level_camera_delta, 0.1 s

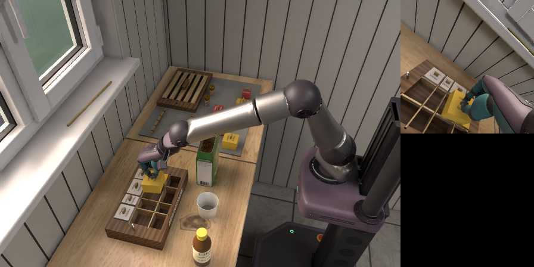R -171 904 746, 0 100 0, -96 0 27, 0, tips 15 37 124, 16 53 126, 6 45 63, -10 43 56, -22 42 51. Base. Camera 1052, 0 69 72, 100 1 0

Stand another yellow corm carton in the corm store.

R498514496499499500500t503512496i502489496m500500500r500500500l500500500 B500500500
